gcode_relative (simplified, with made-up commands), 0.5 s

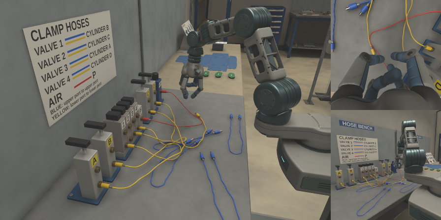R 556 -240 130, 7 7 -99, 90 -44 3, 16, tips 0 -18 157, 31 0 158, 0 18 157, 23 0 99. Base. Camera 407 831 606, 22 -86 -46, -97 -24 -1

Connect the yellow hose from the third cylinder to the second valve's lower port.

G91 G1 X-6.9 Y-34.6 Z-10.3 A0.4 B2.0 C4.2 S16.4
